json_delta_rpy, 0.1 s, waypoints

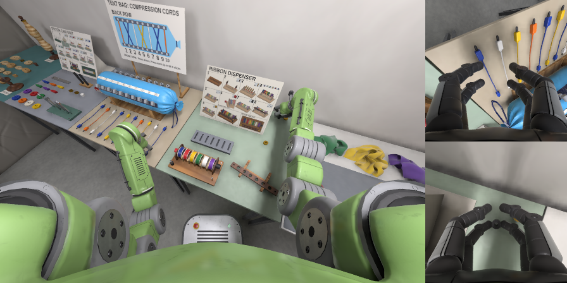R 729 -421 52, 47 -3 -88, -6 -100 0, 12, tips 18 -14 147, 18 14 146, -18 15 147, -18 -15 148. L 485 366 79, 40 25 -88, 58 67 45, 44, tips 18 30 147, 18 -30 147, -18 -30 147, -18 30 147. Base. Head 0 57. Camera 104 0 703, 54 0 -84, 0 -100 0

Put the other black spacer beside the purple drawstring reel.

{"right": {"position": {"x": -24.8, "y": -5.3, "z": 2.2}, "rotation": {"roll": 0.0, "pitch": 0.3, "yaw": 3.2}, "thumb": {"thumb_x": 0.0, "thumb_y": -0.1, "thumb_z": 0.0}, "index": {"index_x": 0.0, "index_y": 0.3, "index_z": 0.1}, "middle": {"middle_x": 0.0, "middle_y": -2.3, "middle_z": -0.9}, "ring": {"ring_x": 0.0, "ring_y": 2.4, "ring_z": -0.8}}, "left": {"position": {"x": 0.2, "y": -0.5, "z": 1.0}, "rotation": {"roll": -0.1, "pitch": 0.1, "yaw": 0.0}, "thumb": {"thumb_x": 0.0, "thumb_y": -0.8, "thumb_z": 0.0}, "index": {"index_x": 0.0, "index_y": 0.2, "index_z": 0.0}, "middle": {"middle_x": 0.0, "middle_y": -0.2, "middle_z": 0.0}, "ring": {"ring_x": 0.0, "ring_y": 0.2, "ring_z": 0.0}}, "base": {"forward": 0.1, "left": -0.4, "turn_left": 0.0}, "head": {"pan": -0.2, "tilt": 0.0}}
